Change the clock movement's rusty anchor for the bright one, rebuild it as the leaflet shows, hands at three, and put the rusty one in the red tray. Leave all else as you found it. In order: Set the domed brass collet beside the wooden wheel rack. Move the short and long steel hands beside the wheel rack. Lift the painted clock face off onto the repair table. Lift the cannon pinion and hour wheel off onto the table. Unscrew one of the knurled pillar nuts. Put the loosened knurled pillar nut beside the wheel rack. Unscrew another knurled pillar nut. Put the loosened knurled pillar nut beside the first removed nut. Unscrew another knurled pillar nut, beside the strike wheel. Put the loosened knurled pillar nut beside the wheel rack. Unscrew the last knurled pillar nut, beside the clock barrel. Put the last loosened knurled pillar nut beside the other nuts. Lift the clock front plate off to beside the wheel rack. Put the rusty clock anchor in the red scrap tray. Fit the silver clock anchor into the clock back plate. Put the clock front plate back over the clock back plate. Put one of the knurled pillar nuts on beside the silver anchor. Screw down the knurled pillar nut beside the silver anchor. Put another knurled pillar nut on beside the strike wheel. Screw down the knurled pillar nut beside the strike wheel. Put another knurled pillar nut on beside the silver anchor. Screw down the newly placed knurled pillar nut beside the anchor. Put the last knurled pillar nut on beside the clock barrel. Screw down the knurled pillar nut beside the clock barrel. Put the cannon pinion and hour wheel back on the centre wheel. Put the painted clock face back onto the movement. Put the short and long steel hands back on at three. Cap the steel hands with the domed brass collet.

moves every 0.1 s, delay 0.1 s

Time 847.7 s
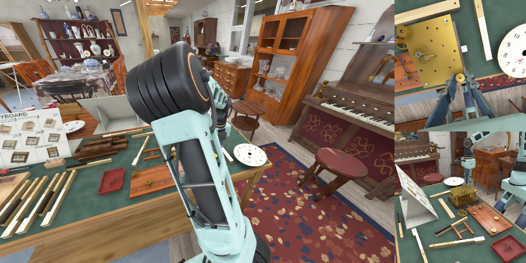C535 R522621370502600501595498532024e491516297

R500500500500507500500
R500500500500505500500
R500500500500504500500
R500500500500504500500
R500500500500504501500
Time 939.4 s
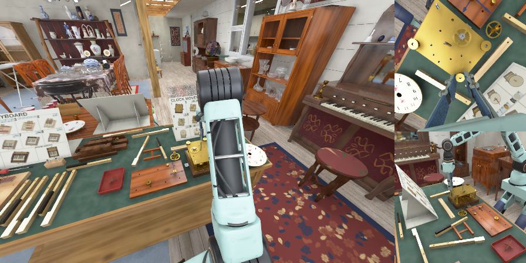C535 R512621405499600500406499535023e511525322

R500500500500515500500
R500500500500515500500
R500500500500515500500
R500500500500515500500
R500500500500515500500
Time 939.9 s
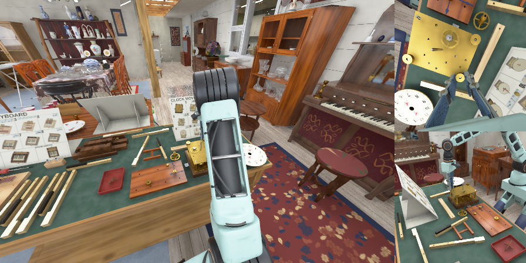C535 R512621405499600500422499562023e509525322

R500500500500515500500
R500500500500515500500
R500500500500515500500
R500500500500515500500
R500500500500515500500
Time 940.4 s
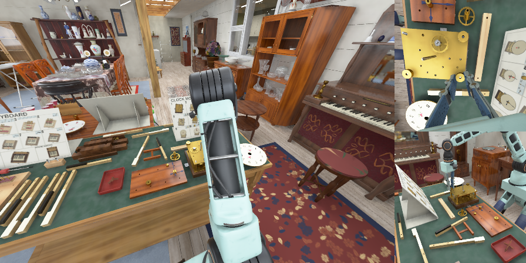C535 R512621404499600501441499581023e507525322

R500500500500515500500
R500500500500515500500
R500500500500512500500
hold
hold
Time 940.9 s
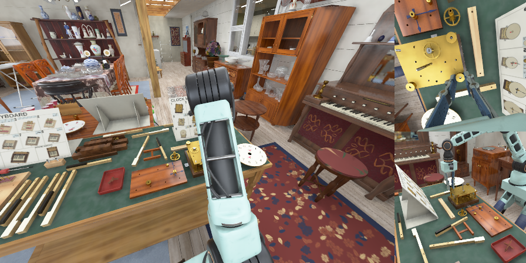C535 R512621404499600501465499594023e506525322

hold
R500500500500508500500
R500500500500521500500
R500500500500530500500
R500500500500533500500
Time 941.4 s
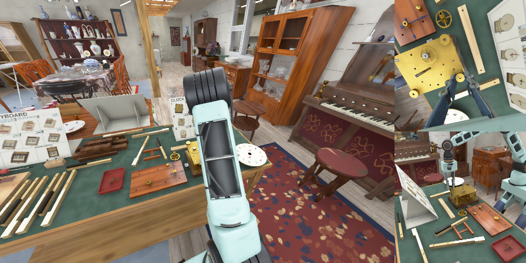C535 R512621404499600501486499599023e505526322

R500500500500533500500
R500500500500533500500
R500500500500534500500
R500500500499533500500
R500500500499533500500
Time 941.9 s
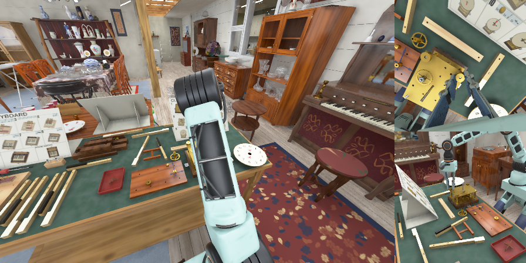C535 R511621404500600502543499590023e501526321

R500500500500533500500
R500500500500534500500
R500500500500534500500
R500500500500533500500
R500500500500533500500
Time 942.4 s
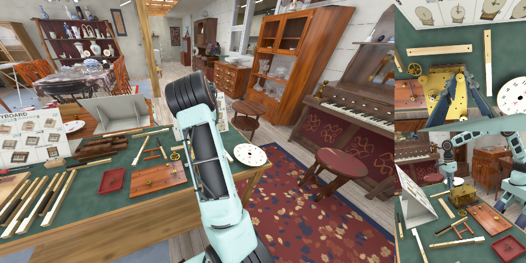C535 R511621404501600501591499541023e496528321

R500500500499533500500
R500500500499526500500
R500500500500513500500
hold
hold
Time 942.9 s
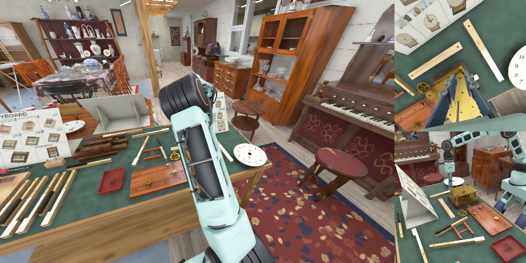C535 R511621405501600500600499501023e493530322

R500500500500500500515
R500500500500500500514
hold
hold
hold
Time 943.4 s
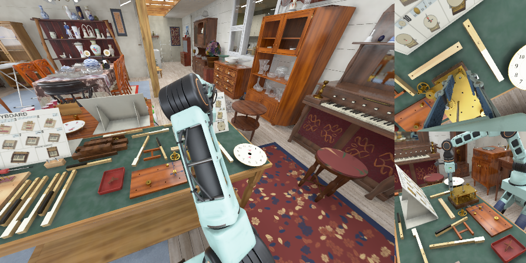C535 R511621405501600500600499500037e493530322

hold
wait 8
R500500500500493500500
R500500500500481500500
R500500500500472500500
R500500500500470500500
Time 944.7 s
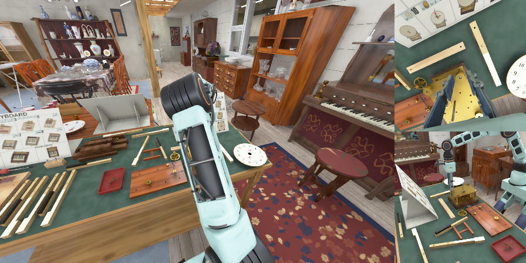C535 R511621405501600500599499514037e494529322

R500500500500470500500
R500500500500470500500
R500500500500470500500
R500500500500470500500
R500500500500470500500
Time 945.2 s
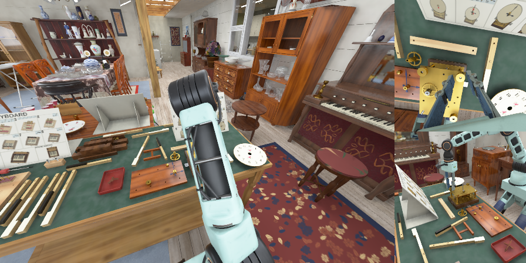C535 R511621404501600501571499570037e498528322

R500500500500470501500
R500500501500470501500
R500500501501470500500
R500500500501470500500
R500500499500470500500
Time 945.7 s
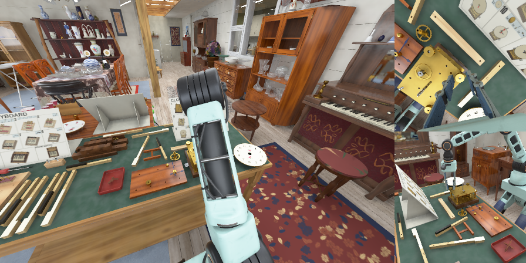C535 R511621404500600502520498598037e502526322

R501500500500470500500
R500500500500470500500
R501500500500470500500
R500500500500470500500
R500500500500470500500
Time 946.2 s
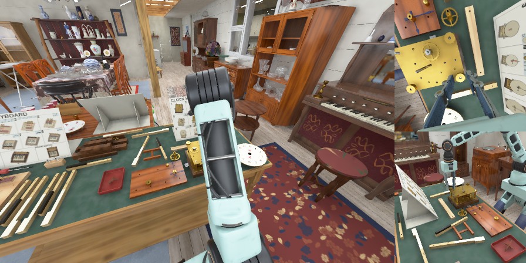C535 R512621404499600501468499595037e506525322

R499500500500470500500
R500500500500470500500
R500500500500470500500
R500500500500470500500
R499500500500470500500
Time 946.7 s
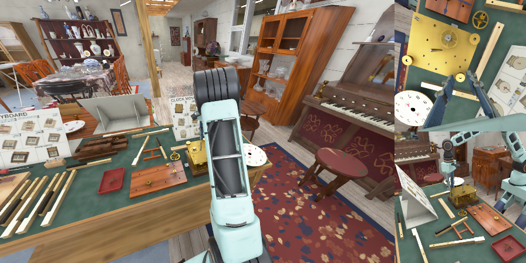C535 R512621405499600501418499558037e509525322

R500500500500470500500
R500500500500470500500
R501500500500470500500
R500500499500477501500
R500500500500489500500
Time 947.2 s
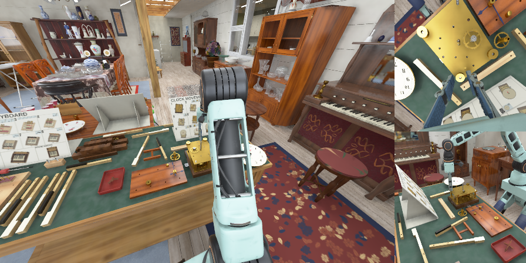C535 R512621405499600500400499509037e513524322

R500500500
hold
hold
hold
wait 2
R500500500500500500463
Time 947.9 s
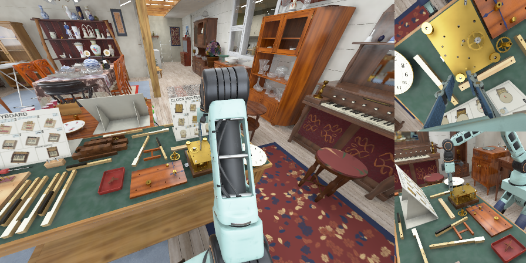C535 R512621405499600500400499499037e513524322

hold
hold
hold
hold
hold
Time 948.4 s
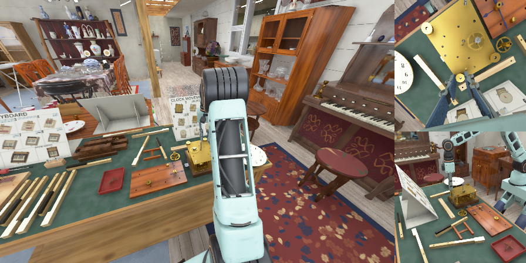C535 R512621405499600500400499499023e513524322

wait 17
R500500500500509500500
R500500500500525500500
R500500500500536500500
R500500500500534500500
R500500500500523500500
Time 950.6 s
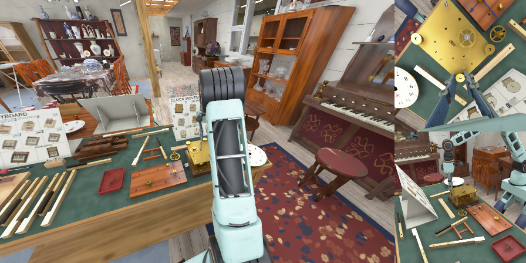C535 R512621405499600500405499531023e511524322

R500500500500516500500
R500500500500513500500
R500500500500514500500
R500500500500514500500
R500500500500514500500
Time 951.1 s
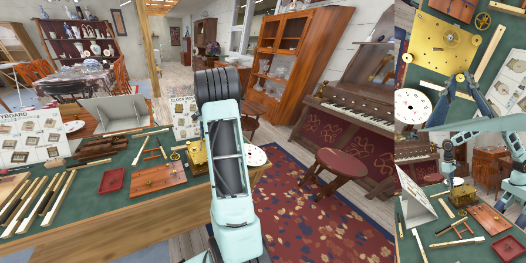C535 R512621405499600501420499560023e509525322

R500500500500514500500
R500500500500513500500
R500500500500495500500
hold
hold
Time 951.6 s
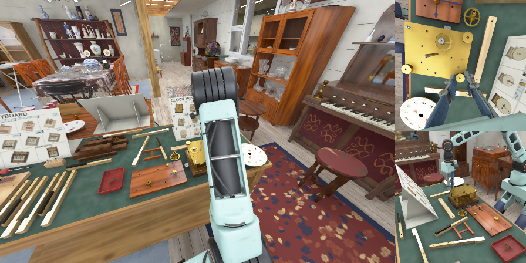C535 R512621404499600501430499571023e509525322

hold
hold
R500500500500500500514
hold
hold
hold
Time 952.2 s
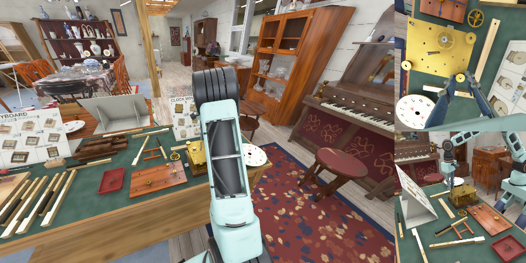C535 R512621404499600501428499569035e509525322

hold
hold
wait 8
R500500500500493500500
R500500500500481500500
R500500500500473500500
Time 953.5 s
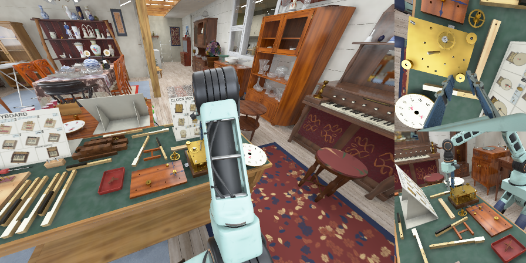C535 R512621404499600501425499566037e509525322

R500500500500470500500
R500500500500469500500
R500500500500469500500
R501500500500470500500
R500500500500470500500
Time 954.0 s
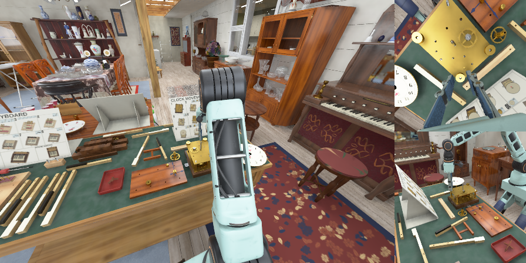C535 R512621405499600500401499516037e512524322

R500500500500470500500
R499500500500477500500
R500500500500489500500
hold
hold
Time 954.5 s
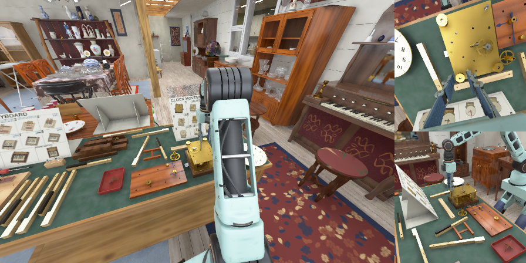C535 R512621405499600500404499471037e515524322

hold
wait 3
R500500500500500500463
hold
hold
hold
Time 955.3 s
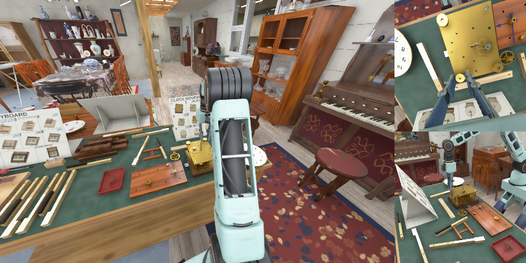C535 R512621405499600499404499472028e515524322

hold
hold
hold
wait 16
R500500500500503500500
R500500500500507500500
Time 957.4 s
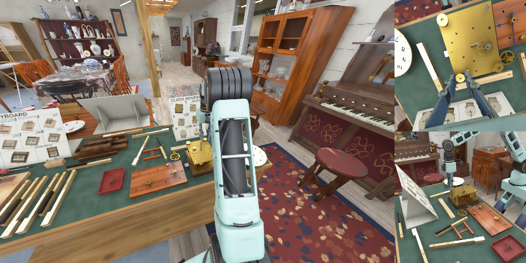C535 R512621405499600499404499472025e515524322

R500500500500510500500
R500500500500509500500
R500500500500506500500
R500499500500504500500
R500499500500504500500
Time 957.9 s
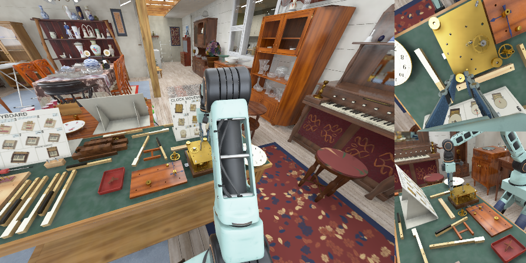C535 R512621405499600500401499486024e514524322

R500499500500504500500
R500499500500504500500
R500499500500503500500
R500500500500503500500
R500500500500503500500
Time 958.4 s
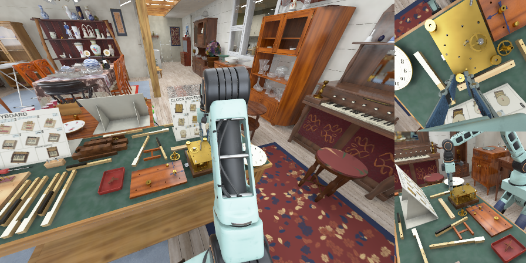C535 R512621405499600500400499493024e514524322

R500500499500505500500
R500500499500509500500
R500500500500511500500
R500500500500510500500
R500500500500497500500
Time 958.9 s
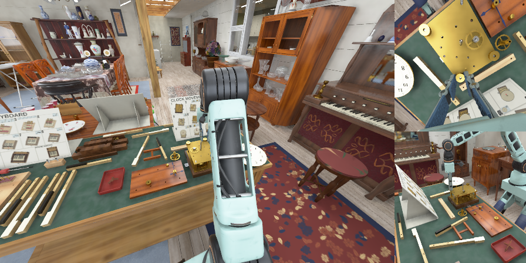C535 R512621405498600500400498506023e513524322

hold
hold
hold
hold
R500500500500499500514
hold
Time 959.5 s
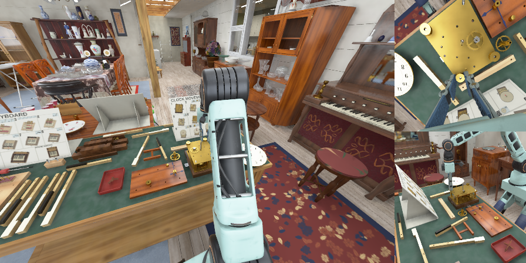C535 R512621405498600500400498502023e513524322

hold
hold
hold
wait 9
R500494500500500500505
R500487499
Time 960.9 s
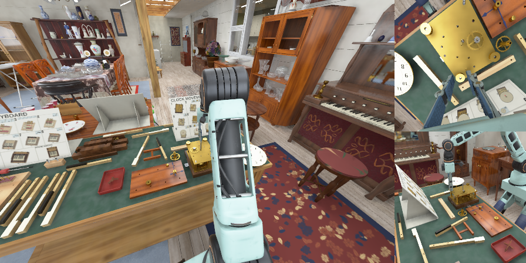C535 R512621405498600500400498501037e513524322

R500480499
R500475501
R498470500500498500500
R494467497500496500500
R483472489500496500500
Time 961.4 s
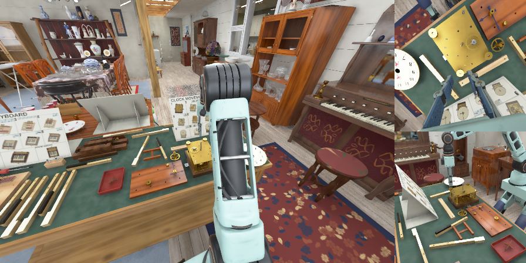C535 R512609405498600500400498500042e514522319

R473482481500496500500
R466493476499496500500
R465500476499496500500
R464503477500496500500
R462503476500496500500
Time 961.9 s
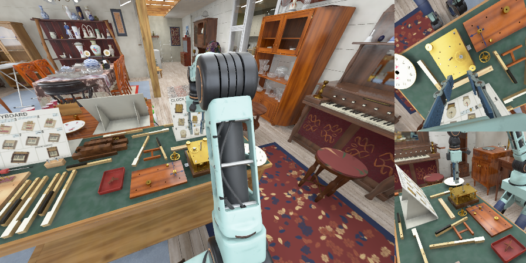C535 R498601395498600500400498492042e510517309

R463503475499496500500
R464505475499496500500
R465507474500496500500
R467509474500496500500
R470511473500496501500
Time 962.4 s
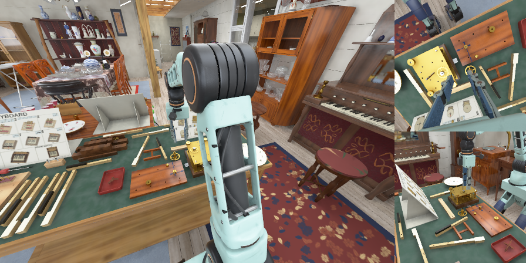C535 R477604381499600500401499484042e506513301

R471514472499496501500
R471515472499495500500
R471516472500495500500
R472515471500496501500
R473515470500496501500
